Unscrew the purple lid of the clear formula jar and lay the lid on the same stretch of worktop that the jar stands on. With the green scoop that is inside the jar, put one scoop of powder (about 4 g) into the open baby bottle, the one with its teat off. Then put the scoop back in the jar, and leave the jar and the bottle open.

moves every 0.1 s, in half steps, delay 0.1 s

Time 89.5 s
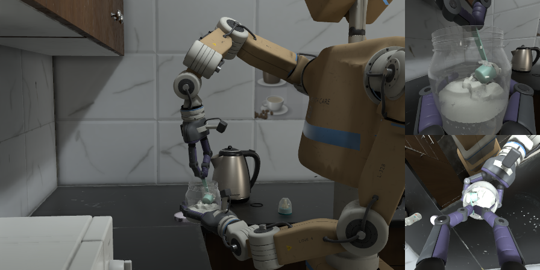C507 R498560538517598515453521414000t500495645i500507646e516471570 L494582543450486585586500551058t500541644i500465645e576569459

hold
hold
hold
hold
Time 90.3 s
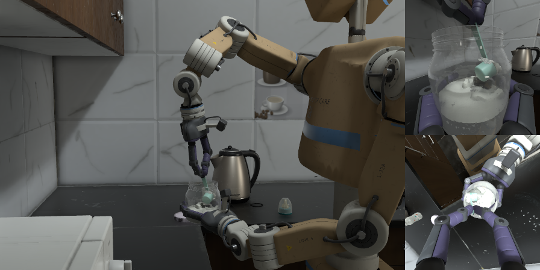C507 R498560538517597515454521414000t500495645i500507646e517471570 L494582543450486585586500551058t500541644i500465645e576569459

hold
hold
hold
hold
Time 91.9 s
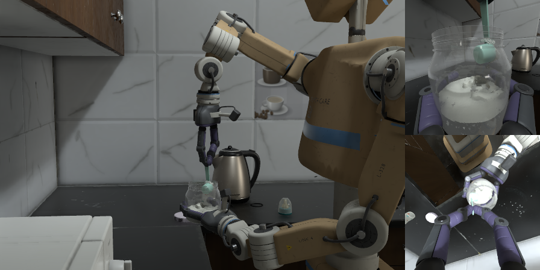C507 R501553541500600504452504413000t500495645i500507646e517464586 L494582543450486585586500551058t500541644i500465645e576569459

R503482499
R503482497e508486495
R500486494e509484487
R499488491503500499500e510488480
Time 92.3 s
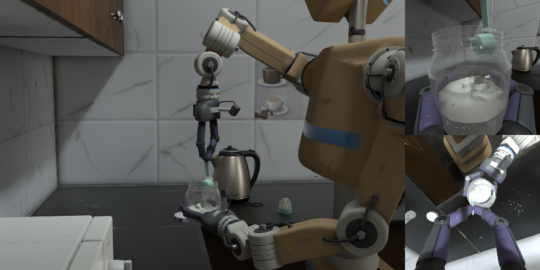C507 R501549540500600504452504412000t500495645i500507646e518462586 L494582543450486585586500551058t500541644i500465645e576569459

R496492488505500498500e510492469
R495494485505500498500e508494467
Re504496478
R501496496
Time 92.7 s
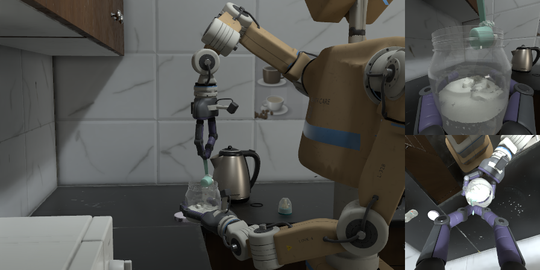C507 R500548538501600507452507413000t500495645i500507646e520460581 L494582543450486585586500551058t500541644i500465645e576569459

hold
hold
R502498501
hold
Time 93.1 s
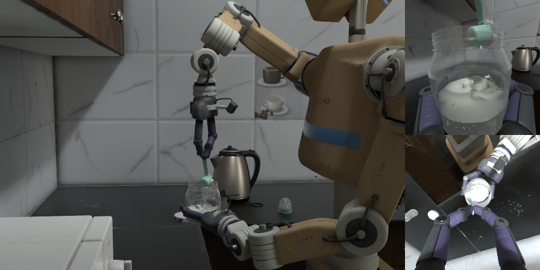C507 R500548538502600507452507413000t500495645i500507646e520459580 L494582543450486585586500551058t500541644i500465645e576569459

hold
hold
hold
hold
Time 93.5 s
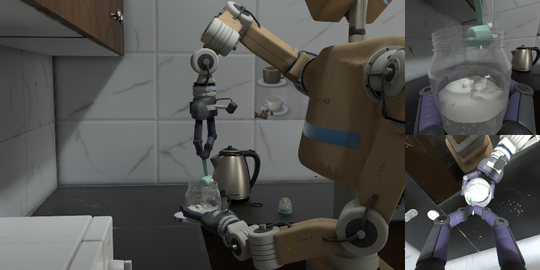C507 R500548538501600507452507413000t500495645i500507646e520459580 L494582543450486585586500551058t500541644i500465645e576569459

hold
hold
hold
hold
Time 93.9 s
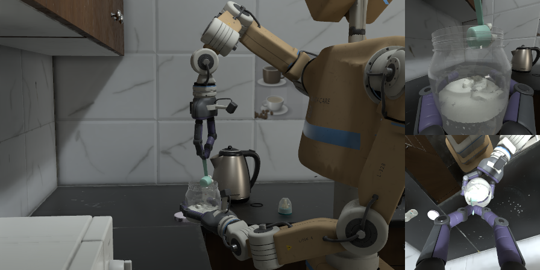C507 R500548538501600507452507413000t500495645i500507646e520459580 L494582543450486585586500551058t500541644i500465645e576569459

hold
Ri500459468
hold
R504502501
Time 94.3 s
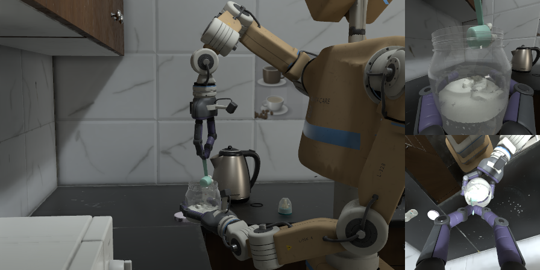C507 R500548538501600507452507413000t500495645i500507646e520459580 L494582543450486585586500551058t500541644i500465645e576569459

R505514504495500502500
R508524507492500503500
R510526512492500505500
R511520515494500504500
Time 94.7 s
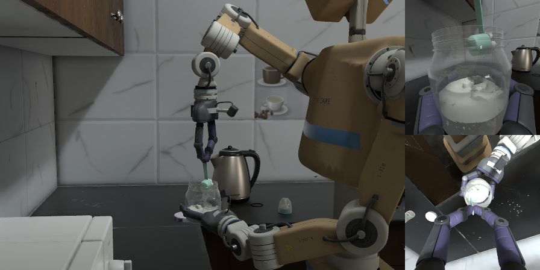C507 R500551538500600504452504412000t500495645i500506646e519461583 L494582543450486585586500551058t500541644i500465645e576569459

R512510518494500504500
R511500515495500502500
R508490507
R504486501
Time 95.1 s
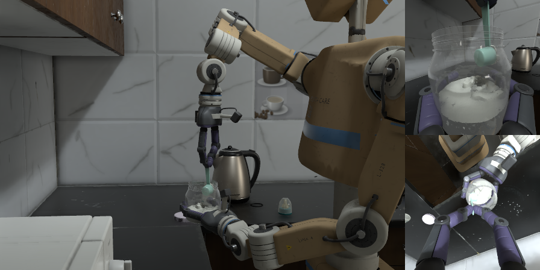C507 R502554542497600500452499412000t500495645i500506646e517462590 L494582543450486585586500551058t500541644i500465645e576569459

R503484499
R503484499
hold
hold
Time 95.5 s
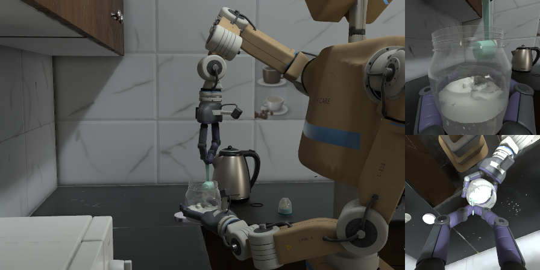C507 R502552542497600499452498412000t500495645i500506646e518461591 L494582543450486585586500551058t500541644i500465645e576569459

hold
hold
hold
hold
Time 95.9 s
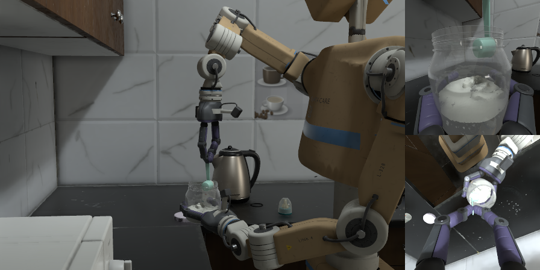C507 R502551542498600499452498412000t500495645i500506646e518461591 L494582543450486585586500551058t500541644i500465645e576569459

hold
R504492501
R504486501
R504484501
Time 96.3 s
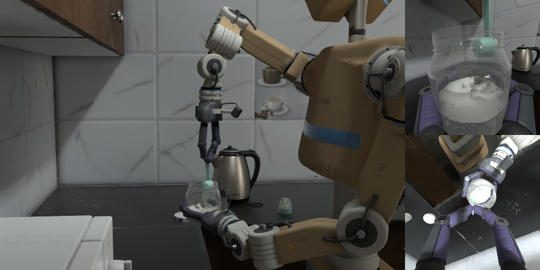C507 R502551542498600500452498412000t500495645i500506646e518461591 L494582543450486585586500551058t500541644i500465645e576569459

R503484499
R500488494503500499500
R497492486505500498500
R496494483508500497500
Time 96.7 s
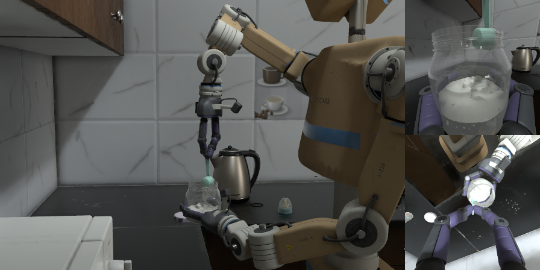C507 R502548542498600500452499412000t500495645i500506646e519459591 L494582543450486585586500551058t500541644i500465645e576569459

R494496483508500497500
R493498484508500497500
R495498485508500497500
R499496491
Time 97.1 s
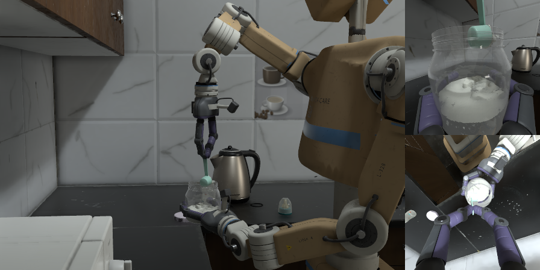C507 R500548538501600505452505413000t500495645i500506646e520460583 L494582543450486585586500551058t500541644i500465645e576569459

R501496496
hold
hold
hold
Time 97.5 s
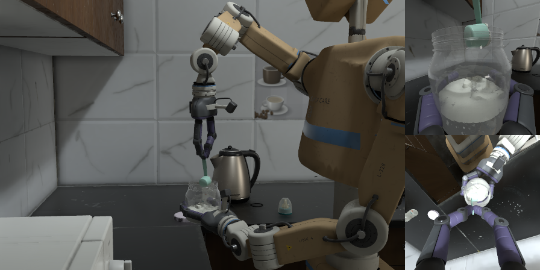C507 R500548537502600507452507413000t500495645i500506646e520460580 L494582543450486585586500551058t500541644i500465645e576569459

hold
R500480496
R497462497501500498500
R494458517501504496500
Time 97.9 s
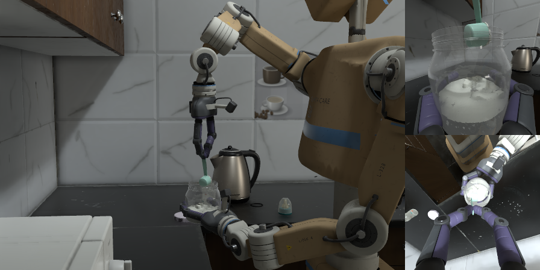C507 R499547537502600507452507413000t500495645i500506646e520459579 L494582543450486585586500551058t500541644i500465645e576569459

R493470547501510496500e510482525
R490480576503514497500e510478547
R490492593503516497500e510480557
R490498603503520497500
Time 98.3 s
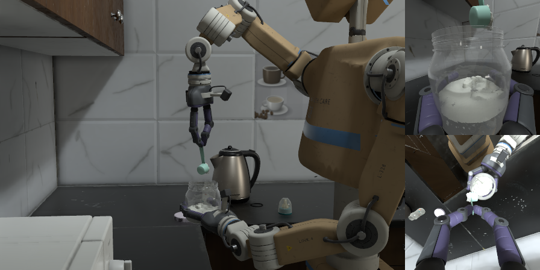C507 R497540545504600509447510416000t500495645i500506646e523455585 L494582543450486585586500551058t500541644i500465645e576570459

R493504607503524497500
R493510607503526497500
R494514605503526499500
R493516607503528499500e508512569
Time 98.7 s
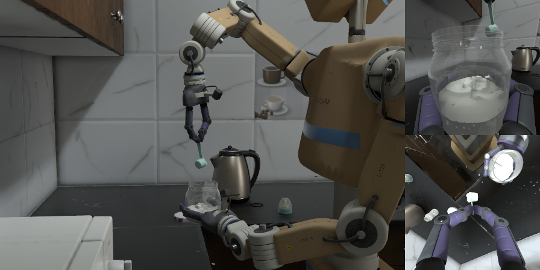C507 R495541567508599509434512426000t500495645i500506646e524454601 L494582543450486585586500551058t500541644i500465645e576569459

R495516607504528500500
R497516604504528500500
R496516606503528499500
R498516600502526501500
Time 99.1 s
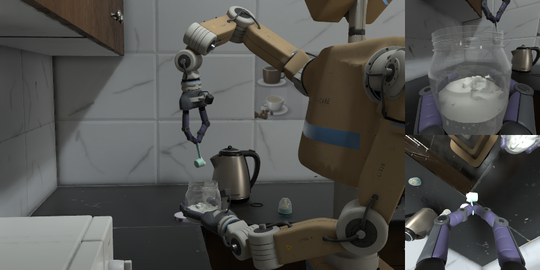C507 R493546590511599508421514441000t500495645i500506646e526457617 L494582543450486585586500551058t500541644i500465645e576569459

R501518599502526501500
R506522595501524503500
R508524595500524504500
R512524590500524504500t500525485i500459467
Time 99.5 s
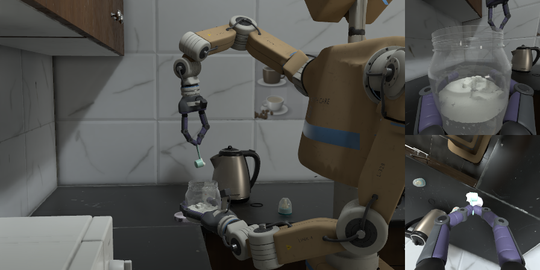C507 R493550611512599506411514457000t500495645i500506646e531463630 L494582543450486585586500551058t500541644i500465645e576569459

R516524587500522504500
R516524587502522507500
R516526587502522507500
R516526587500522506500
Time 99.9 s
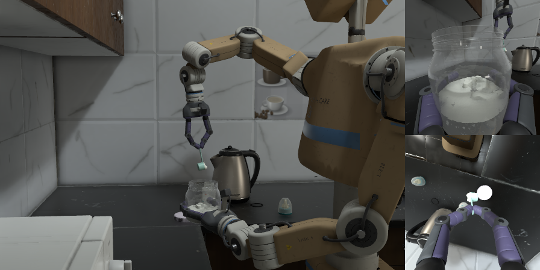C507 R495556630510599504405510472000t500494645i500506646e538469642 L494582543450486585586500551058t500541644i500465645e576569459

R516526587500522506500
R516524581500522506500
R515524577502520507500
R515524566501514509500
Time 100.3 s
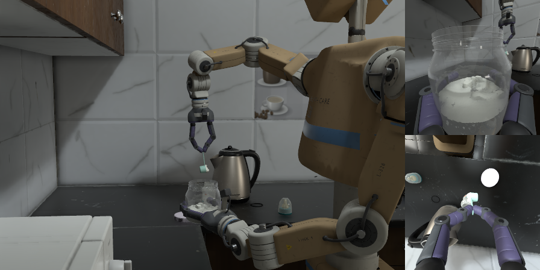C507 R498563651505600501401505489000t500494645i500506646e547478652 L494582543450486585586500551058t500541644i500465645e576569459

R515522555500510511500
R514520546502508511500
R513518539502508511500e526540521
R510510523
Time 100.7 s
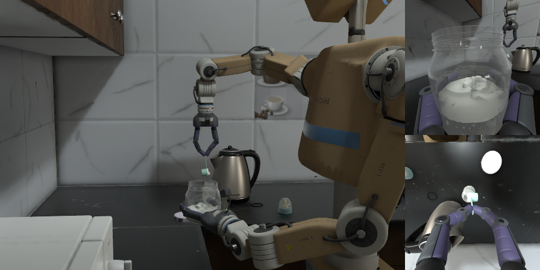C507 R500568661499600500400499496000t500494645i500506646e552484657 L494582543450486585586500551058t500541644i500465645e576569459

R507502509
hold
hold
hold
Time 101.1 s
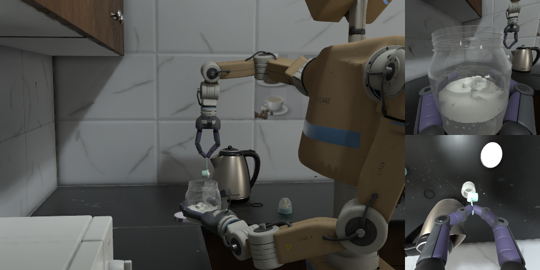C507 R501570665496600501400496498000t500494645i500506646e555488659 L494582543450486585586500551058t500541644i500465645e576569459

hold
R503494497
R502494494
R502494494
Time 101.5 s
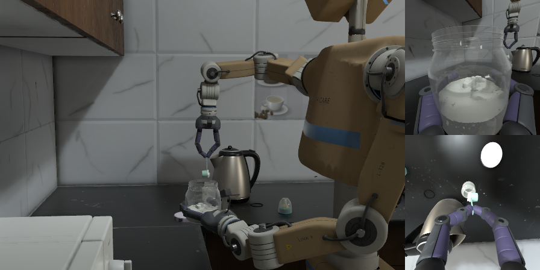C507 R501569665496600501400496498000t500494645i500506646e555488659 L494582543450486585586500551058t500541644i500465645e576569459

hold
hold
R507504503492500503500
R512512507486500508500
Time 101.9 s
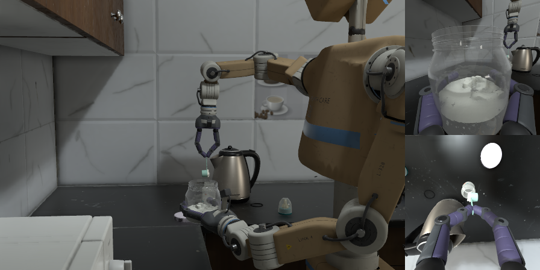C507 R501569665496600500400496498000t500494645i500506646e556488659 L494582543450486585586500551058t500541644i500465645e576569459

R518510509485500516500
R522506504488500525500
R526504499493500529500e585578520 Le497500503
R527504497497500531500e587570512
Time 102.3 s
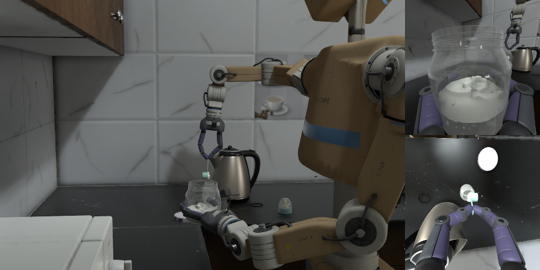C507 R503572666485599491401485499000t500494645i500506646e565496662 L494582543450486585586500551058t500541644i500465645e576569459

R529502498501500530500e591558503
R523500496504500529500e583550496
R514500497504502519500e556528494
hold
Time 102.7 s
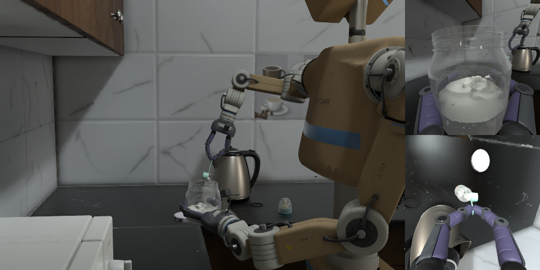C507 R508573666465593491407464499000t500494645i500506646e584510663 L495582543450486585586500551058t500541644i500465645e576569459

hold
R501496496
hold
hold
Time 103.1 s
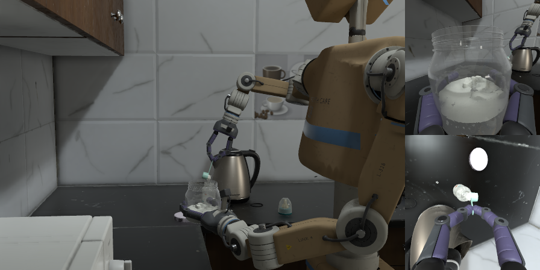C507 R508573666462592492408462499000t500494645i500506646e586511663 L494582543450486585586500551058t500541644i500465645e576569459

hold
hold
hold
hold
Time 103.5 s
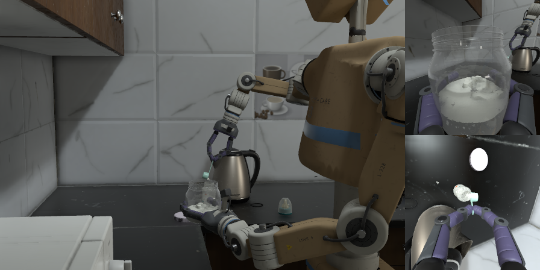C507 R508573666462592492408462499000t500494645i500506646e586511663 L495582543450486585586500551058t500541644i500465645e576569459

hold
hold
hold
hold
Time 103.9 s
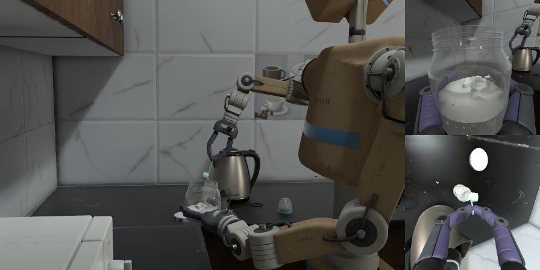C507 R508573666462592492408462499000t500494645i500506646e586511663 L494582543450486585586500551058t500541644i500465645e576569459

hold
R512502496502500511500
R520508493503500520500e563528486
R524510492505502526500e576530480
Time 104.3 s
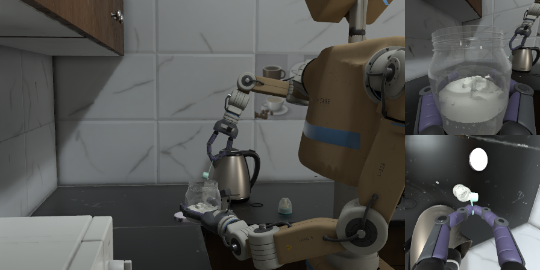C507 R509573666460591493409459499000t500494645i500506646e589512662 L494582543450486585586500551058t500541644i500465645e576569459

R522508493505502526500e568536475
R519508495503502525500e561544470
R517508496503502525500e559546465
R517508494503502525500e556546460
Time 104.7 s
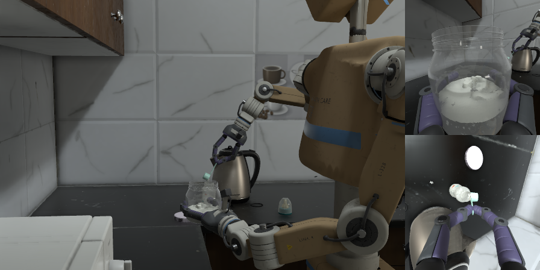C507 R512576665444583496417444499000t500494645i500506646e604520657 L495582543450486585586500551058t500541644i500465645e576569459

R517508494503502525500
R519508496501502524500
R516510498501502524500e545532455
R516512498501500526500e543520461
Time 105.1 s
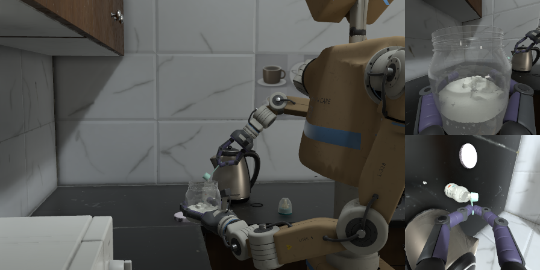C507 R515578665429571499429429499000t500494645i500506646e617531646 L495582543450486585586500551058t500541644i500465645e576569459

R516512498499500525500e539510466
R516510498499500525500e533498474
R513510499500500523500e529482486
R511506500501500515500e517484496
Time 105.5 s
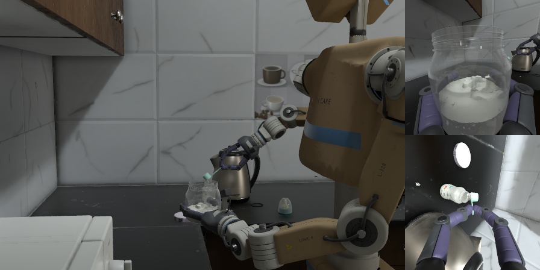C507 R517581664419559498441419499000t500494645i500506646e623531641 L495582543450486585586500551058t500541644i500465645e576569459

Re507492498
R503498497
hold
hold
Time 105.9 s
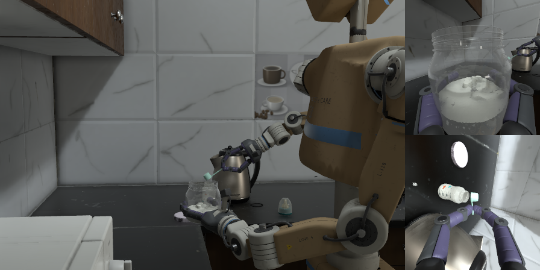C507 R519582665416553499447416499000t500494645i500506646e626529640 L495582543450486585586500551058t500541644i500465645e576569459

hold
hold
R490478498501500487500e485464533
R477462498500500472500e465428564
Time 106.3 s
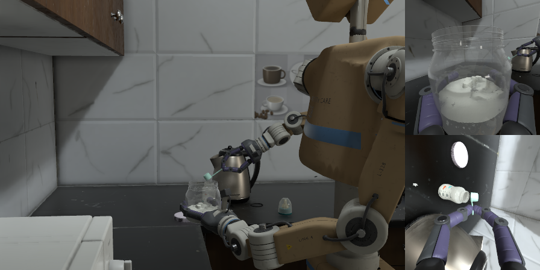C507 R519582665416553499447416499000t500494645i500506646e626529640 L495582543450486585586500551058t500541644i500465645e576569459

R462454492501500464500e438418577
R452456490501500464500
R437458486500500461500
R427460483501500460500
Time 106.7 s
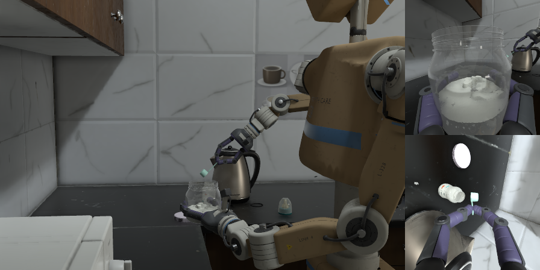C507 R512574664429571499429429498000t500494645i500506646e614514654 L495582543450486585586500551058t500541644i500465645e576569459

R423466472501500458500
R427472466501500458500
R436476460501502460500
R445478459501502460500
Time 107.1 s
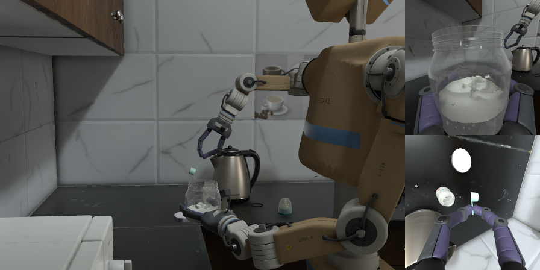C507 R497569659453588498412453498000t500494645i500506646e583502664 L494582543450486585586500551058t500541644i500465645e576569459

R459480461501502460500
R468482460501502460500e364452452
R474484462501504458500e368434436 Le497500503
R476482467501506458500e373428417
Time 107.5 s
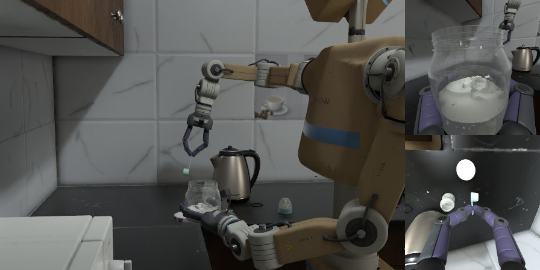C507 R488566651480598498402480499000t500494645i500506646e553494658 L494582543450486585586500551058t500541644i500465645e576569459

R479482471501506460500e379444398
R478482468501504464500e380460379
R485488477502502477500e418482406
R495492490
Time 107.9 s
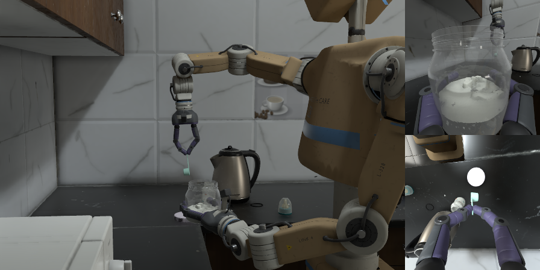C507 R483563645510600498401510503000t500494645i500506646e528482639 L494582543450486585586500551058t500541644i500465645e576569459

hold
hold
hold
hold
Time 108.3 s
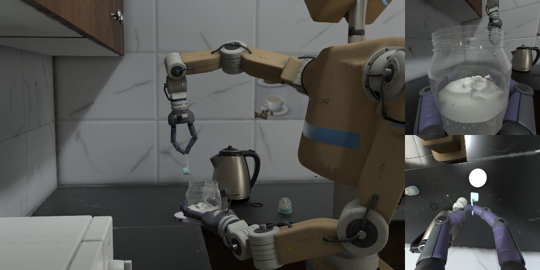C507 R482563644513599499401513504000t500494645i500506646e525481634 L495582543450486585586500551058t500541644i500465645e577570459

R502498494
R505498493
hold
hold
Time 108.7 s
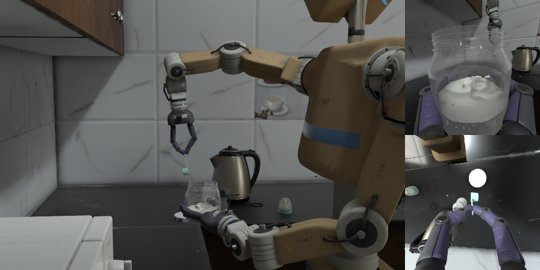C507 R482563644513599499401513503000t500494645i500506646e525481634 L494582543450486585586500551058t500541644i500465645e576570459

hold
hold
R506478455500472500500
R510460414499446502500e509458493
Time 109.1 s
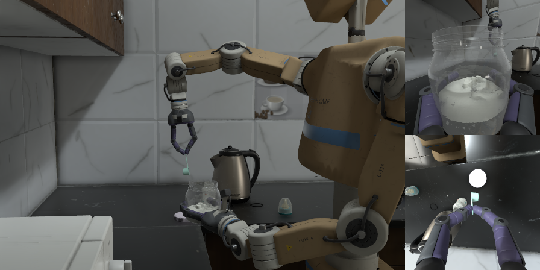C507 R482563643513599499401513502000t500494645i500506646e525481634 L494582543450486585586500551058t500541644i500465645e576570459

R512452391499432504500e510444485
R516454391499432502500e504444472
R518456391497428501500t500526483i500460468e499450463
R518460391497424501500e497458463
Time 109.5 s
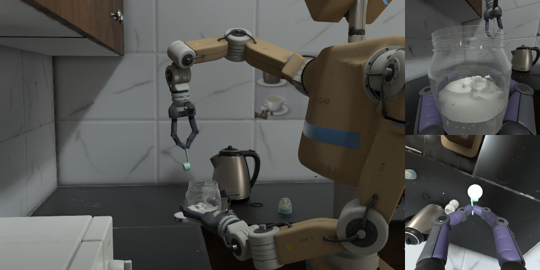C507 R484554622510599505411511456000t500494645i500506646e527471632 L495582543450485585586500551058t500541644i500465645e576569459

R520462392496422500500e495464462
R520464392496424500500e494466459
R520464392495422502500e494468455
R521466395495424502500e495470453
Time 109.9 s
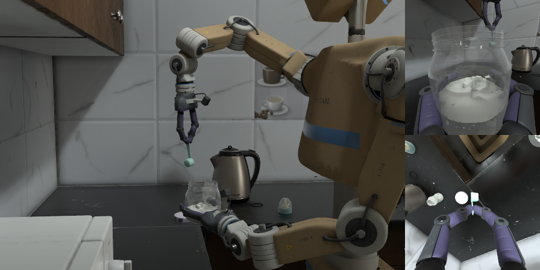C507 R487547600505600507448509415000t500494645i500506646e527462625 L494582543450486585586500551058t500541644i500465645e576569459

R521470395494424500500e494474448
R521474395494422500500
R522480399494424500500
R523484402494424498500
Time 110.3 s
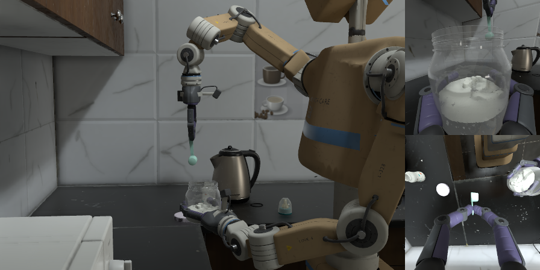C507 R490541578501600505501505400000t500494645i500506646e526456614 L494582543450486585586500551058t500541644i500465645e576570460

R522488404494424498500
R521490405493424497500
R520490403493424497500
R521492401493428497500
